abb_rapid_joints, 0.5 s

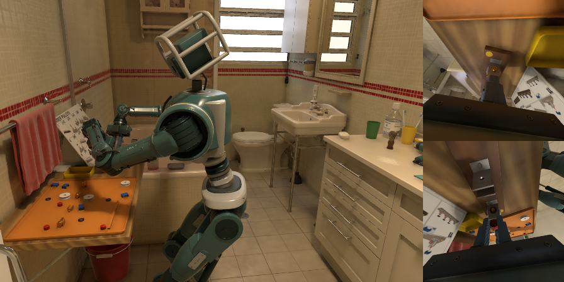R joints 50 65 -49 91 -74 79 112, 469 -304 99, 5 57 -82, -100 8 0, 17. L joints 62 -13 -59 59 67 -75 -37, 475 -219 96, -5 -57 -82, 100 -9 0, 0. Torso joints 356. Base. Camera -60 1086 590, 3 -95 -30, -100 -3 2
T_ROB_R: MoveAbsJ [49.7,64.9,-49.0,90.9,-74.1,79.3,112.2], vmax, fine, tool0;
T_ROB_R: g_MoveTo 16.6;
T_ROB_L: MoveAbsJ [61.9,-12.8,-58.8,59.2,66.6,-75.0,-36.6], vmax, fine, tool0;
T_ROB_L: g_MoveTo 0.0;
Set_torso [356.0];
Set_base [0.0,0.0,0.0];

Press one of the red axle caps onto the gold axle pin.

T_ROB_R: MoveAbsJ [46.1,63.9,-50.2,89.2,-75.4,75.2,109.5], vmax, fine, tool0;
T_ROB_R: g_MoveTo 8.0;
T_ROB_L: MoveAbsJ [59.2,-13.4,-59.8,55.8,65.6,-71.7,-39.9], vmax, fine, tool0;
